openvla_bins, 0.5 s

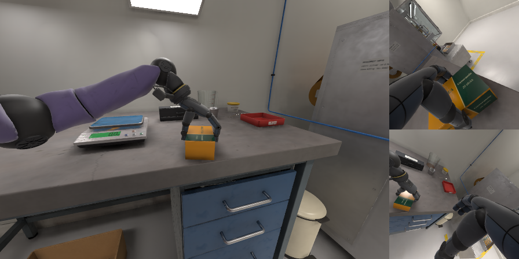R 129 -171 105, 0 95 32, 49 -28 83, 83, tips 17 -11 104, 26 92 107, 7 92 107. L 14 19 404, 1 95 32, -100 -1 5, 76, tips 17 4 105, 26 -87 106, 7 -87 106. Camera 190, 0 -95 -32

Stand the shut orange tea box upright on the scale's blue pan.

128 128 128 128 128 128 255 128 128 128 128 128 128 128 128 128 128 128 128 128 128 128 177 128 121 129 128 132 129 128 128 129
